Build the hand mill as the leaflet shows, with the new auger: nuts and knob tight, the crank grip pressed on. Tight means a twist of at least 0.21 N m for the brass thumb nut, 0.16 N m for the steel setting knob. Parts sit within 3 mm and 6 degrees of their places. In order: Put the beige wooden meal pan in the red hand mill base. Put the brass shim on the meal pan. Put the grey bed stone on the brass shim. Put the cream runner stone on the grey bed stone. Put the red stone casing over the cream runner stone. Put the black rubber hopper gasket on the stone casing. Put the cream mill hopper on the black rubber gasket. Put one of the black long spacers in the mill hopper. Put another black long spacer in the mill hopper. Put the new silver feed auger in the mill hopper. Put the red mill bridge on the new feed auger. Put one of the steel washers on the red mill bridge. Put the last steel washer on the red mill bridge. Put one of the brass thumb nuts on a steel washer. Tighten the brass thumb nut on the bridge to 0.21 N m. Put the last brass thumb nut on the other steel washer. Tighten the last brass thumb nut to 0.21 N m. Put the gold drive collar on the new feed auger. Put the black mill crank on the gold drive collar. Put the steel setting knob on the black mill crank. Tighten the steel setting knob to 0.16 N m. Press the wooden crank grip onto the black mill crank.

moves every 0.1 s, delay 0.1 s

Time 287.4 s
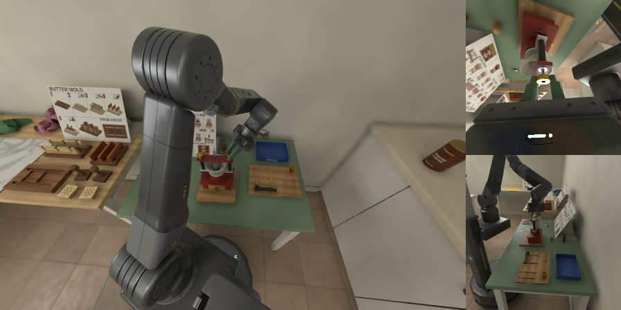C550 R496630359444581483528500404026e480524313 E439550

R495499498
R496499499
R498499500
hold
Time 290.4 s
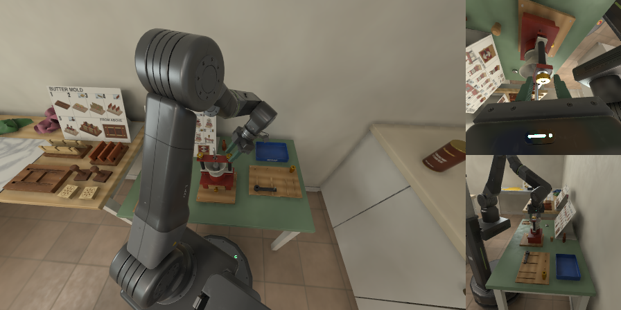C550 R496632358444581484528500404042e480524313 E439550

R499500499505495489500
R499500500506494486500
R500501499507494484500
R501501500507493482500
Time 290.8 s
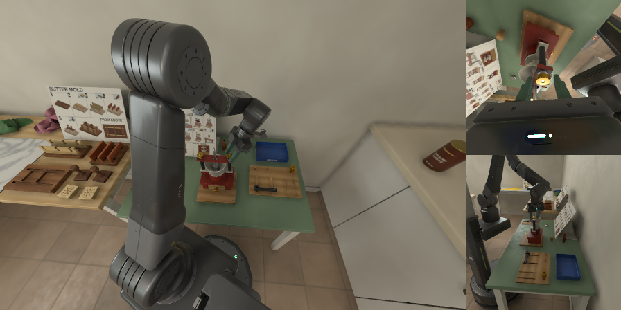C550 R496633358460591487535502406042e473519308 E439550

R500500500507492482500
R500500501508493483500
R501500500507494485500
R500500500506494487500
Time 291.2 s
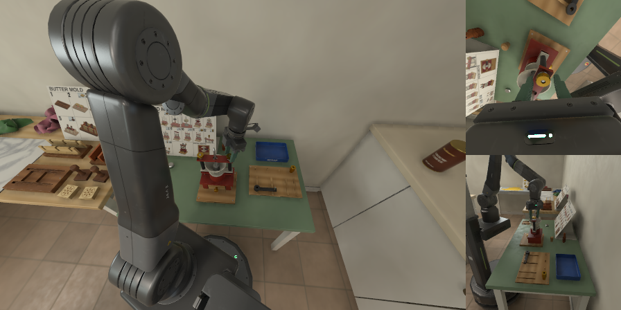C550 R497633359486599495546502411042e465515302 E439550

R500500500504495490500
R500499499503497492500
R500499499
hold
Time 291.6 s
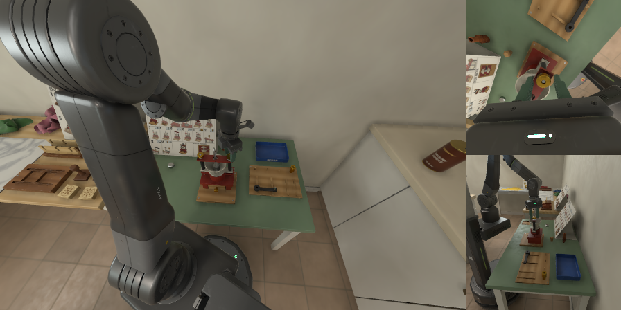C550 R497633359500600500551500414042e462513299 E439550

hold
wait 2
R499500500
R499500500500500500460
R499500500500500500460
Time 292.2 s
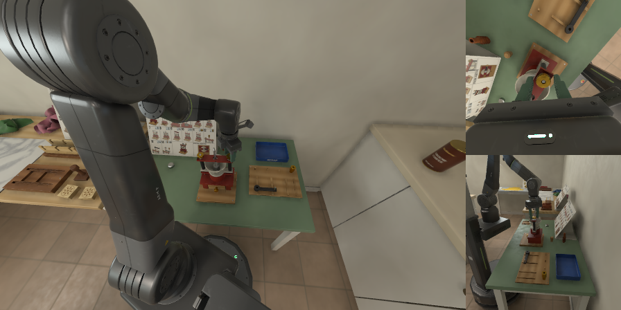C550 R497633359500600500551500414042e462513299 E439550

R499500499500500500460
R499499499500500500462
hold
hold
hold
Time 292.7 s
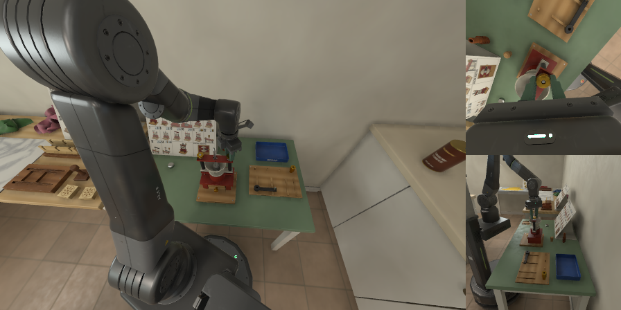C550 R497634359500600500551500414028e462513299 E439550

R499500499
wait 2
R499500499501524500500
R499500499501549500500
R499500499500558500500
R499500500500558500500
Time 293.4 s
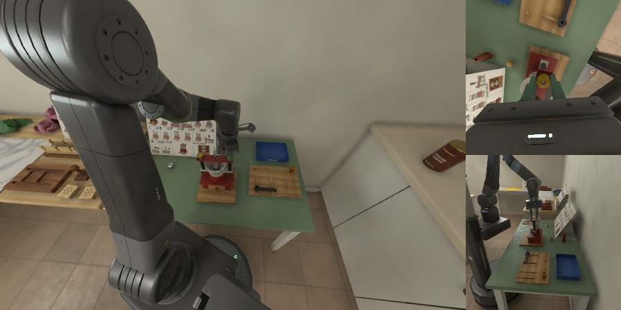C550 R497634359500600500507500400028e462513299 E439550

R499500500500558500500
R499500500500558500500
R499500500500558500500
R499500500500559500500
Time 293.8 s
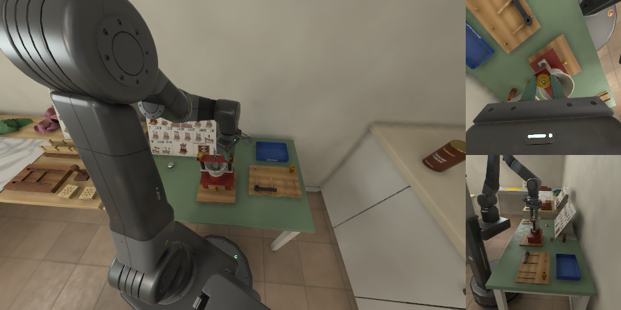C550 R497634359500600500427500431028e462513299 E439550

R499500500501559500500
R499500500501558500500
R499500500500558500500
R499500500500558500500
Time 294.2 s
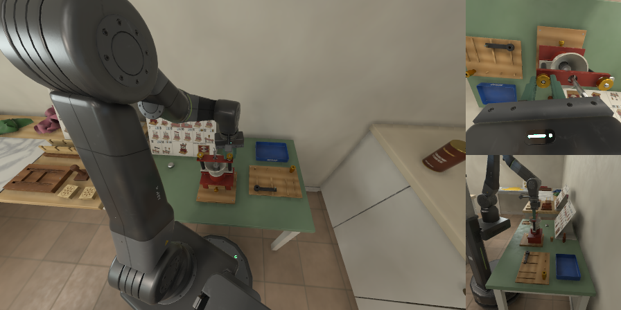C550 R497634359500600500401500513028e462513299 E439550

R499500500501558500500
R499500500501559500500
R499500500500559500500
R499500500500558500500
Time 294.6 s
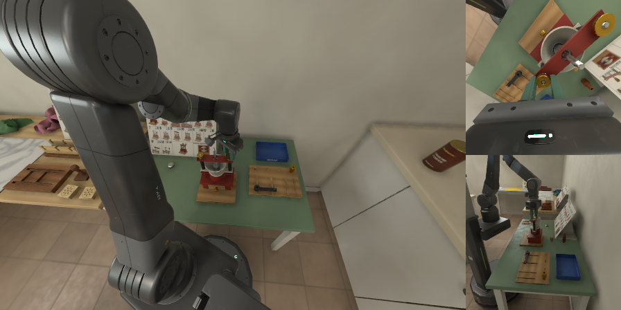C550 R497634359500600500447500585028e462513299 E439550

R499500500501558500500
R499500500501558500500
R499500500500558500500
R499500499500559500500
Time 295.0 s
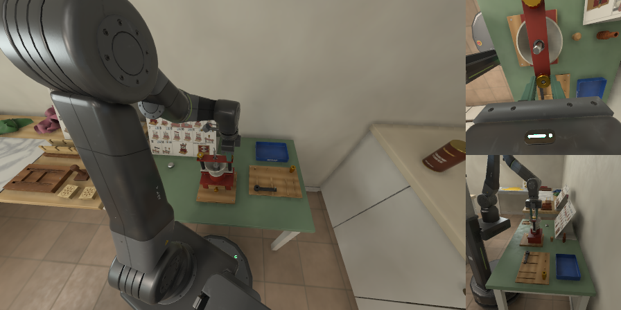C550 R497634359500600500532500595028e462513300 E439550

R499500499501559500500
R499500500501558500500
R499501500500558500500
R499501500500554500500
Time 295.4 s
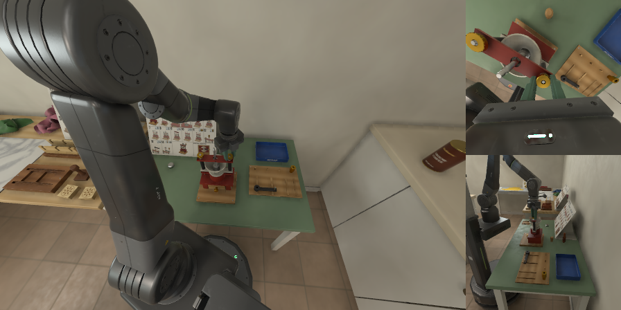C550 R497634359500600500593500536028e462513300 E439550

R499501499501534500500
hold
R499500499500502500500
hold
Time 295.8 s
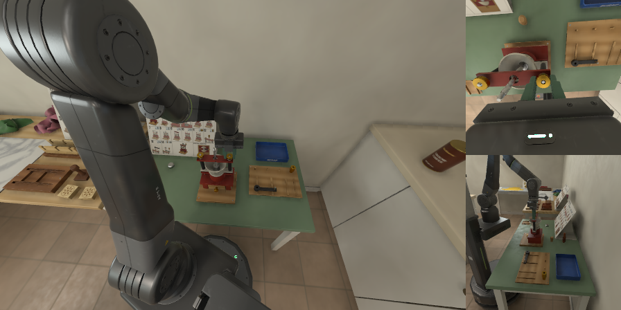C550 R497634359500600500600500495028e462513299 E439550

hold
R499500499500500500514
R499500499500500500509
hold
R499500500
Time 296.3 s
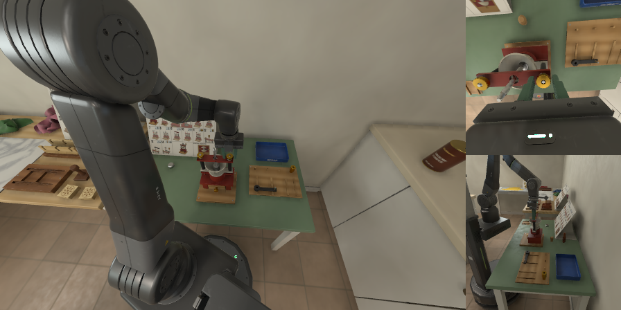C550 R497634359500600500600500495042e462513299 E439550

hold
hold
R499500499500496500500
R499500499500477499500
